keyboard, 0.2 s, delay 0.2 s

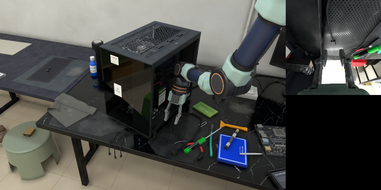R 139 718 825, -20 93 -32, 91 5 -42, 36. Base. Camera 789, 1 58 82, 100 -1 0

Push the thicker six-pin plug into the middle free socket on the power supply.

> d3 f15 w5 l1
